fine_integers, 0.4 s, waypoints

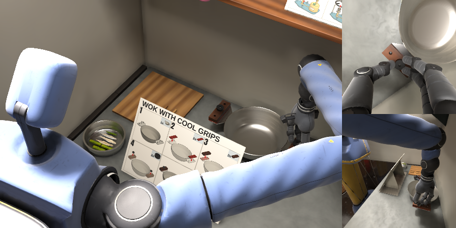R 813 -468 122, 1 0 -100, 81 59 0, 17, tips 0 -21 176, 15 18 178, -15 18 178. Base. Camera -450 -597 1549, 61 31 -73, 44 -90 -1
81259,-46833,12217,14278,27914,-2,1652,0,-2099,17647,1517,1796,17788,-1517,1810,17757,0,0,0

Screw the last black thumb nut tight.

81276,-46733,12265,19205,24796,-31,151,0,-1215,17336,1517,1022,17512,-1517,1223,17553,7,9,-3
